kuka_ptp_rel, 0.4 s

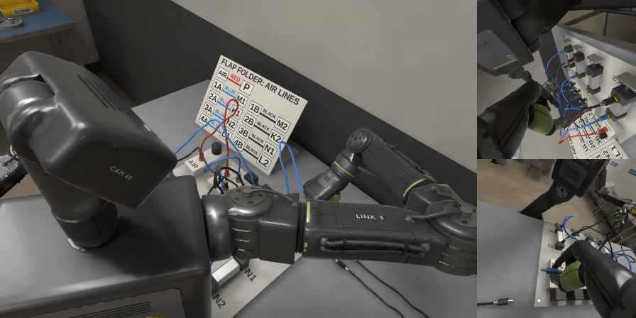R joints 71 115 -85 112 127 -92 -100, 149 -455 167, -18 -3 -98, -12 99 -1, 1, tips 14 35 124, 16 56 125, 6 45 62, -10 43 56, -22 42 51. L joints 40 46 -47 108 -54 65 33, 390 36 190, 38 -86 -34, 92 40 0, 11, tips 15 -28 124, 15 -66 125, 6 -43 74, -10 -40 66, -21 -39 60. Torso joints 463. Base. Camera -228 -118 826, 68 -19 -71, -22 -97 6

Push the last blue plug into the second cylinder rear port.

R: PTP_REL {A1 0.01, A2 0.64, A3 0.30, A4 0.71, A5 0.33, A6 0.38, A7 0.77}
R: GRIP(0.0)
R: SET_thumb({thumb_x -1.1, thumb_y -10.6, thumb_z 6.8})
R: SET_index({index_x -2.9, index_y 9.7, index_z 7.8})
R: SET_ring({ring_x 0.5, ring_y 1.4, ring_z -0.6})
R: SET_little({little_x -0.4, little_y 0.0, little_z -0.9})
L: PTP_REL {A1 -1.32, A2 1.28, A3 1.19, A4 -3.19, A5 0.87, A6 0.41, A7 -3.00}
L: GRIP(11.4)
